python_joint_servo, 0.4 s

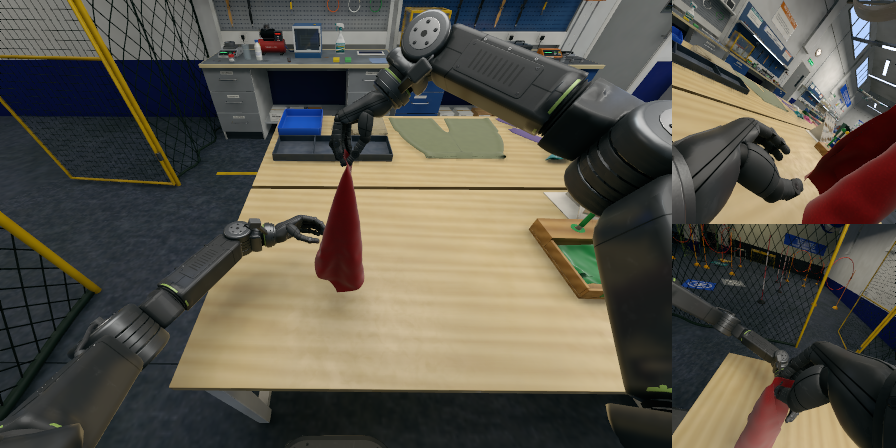R joints 106 25 -91 67 139 -79 -23, 523 -22 407, -41 11 -91, 26 97 0, 0, tips 12 38 102, 17 46 105, 3 47 104, -10 42 102, -23 44 92. L joints 42 28 -49 64 135 -49 -9, 578 45 155, -34 -93 -16, -94 35 0, 33, tips 13 -16 104, 17 -62 105, 3 -62 105, -11 -64 102, -23 -65 91. Torso joints 765. Base. Head 0 45. Camera 136 1 637, 70 0 -71, 0 -100 0
right.servo_j([1.850, 0.435, -1.591, 1.175, 2.429, -1.372, -0.407])
right.gripper.move(0.000)
right.move_thumb(0.012, 0.038, 0.102)
right.move_index(0.017, 0.046, 0.105)
right.move_middle(0.003, 0.047, 0.104)
right.move_ring(-0.010, 0.042, 0.102)
right.move_little(-0.023, 0.044, 0.092)
left.servo_j([0.736, 0.492, -0.855, 1.117, 2.356, -0.860, -0.165])
left.gripper.move(0.033)
left.move_thumb(0.013, -0.016, 0.104)
left.move_index(0.017, -0.062, 0.105)
left.move_middle(0.003, -0.062, 0.105)
left.move_ring(-0.011, -0.064, 0.102)
left.move_little(-0.023, -0.065, 0.091)
torso.move(0.765)
base.move(0.000, 0.000, 0.000)
head.move(-0.001, 0.786)

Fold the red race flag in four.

right.servo_j([1.850, 0.434, -1.591, 1.174, 2.429, -1.373, -0.407])
right.move_thumb(0.014, 0.043, 0.100)
right.move_index(0.018, 0.042, 0.104)
right.move_middle(0.003, 0.045, 0.103)
right.move_ring(-0.010, 0.043, 0.102)
right.move_little(-0.023, 0.045, 0.092)
left.servo_j([0.680, 0.496, -0.867, 1.250, 2.324, -0.723, -0.120])
